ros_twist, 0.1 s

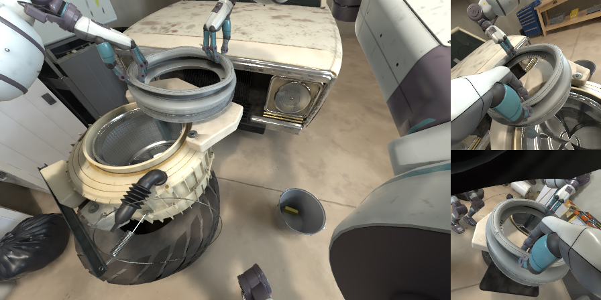R 852 -382 973, -7 0 -100, -19 98 1, 16, tips 24 41 153, 30 77 156, 6 77 156. L 844 -40 969, -6 -2 -100, -6 100 -1, 16, tips 23 -43 152, 29 -78 156, 5 -80 155. Head -32 52. Camera 243 -40 1221, 53 -32 -78, -52 -85 0

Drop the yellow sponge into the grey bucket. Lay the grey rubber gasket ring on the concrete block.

right_twist: {linear: {x: 0.002, y: -0.003, z: -0.024}, angular: {x: 0.00, y: 0.00, z: 0.00}}
right_gripper: {position: 0.001}
right_thumb: {thumb_x: 0.000, thumb_y: 0.000, thumb_z: 0.000}
right_index: {index_x: 0.000, index_y: 0.000, index_z: 0.000}
right_middle: {middle_x: 0.000, middle_y: 0.000, middle_z: 0.000}
left_twist: {linear: {x: 0.002, y: -0.002, z: -0.013}, angular: {x: 0.00, y: 0.00, z: 0.00}}
left_gripper: {position: 0.001}
left_thumb: {thumb_x: 0.000, thumb_y: 0.000, thumb_z: 0.000}
left_index: {index_x: 0.000, index_y: 0.000, index_z: 0.000}
left_middle: {middle_x: 0.000, middle_y: 0.000, middle_z: 0.000}
head: {pan: 0.00, tilt: 0.00}
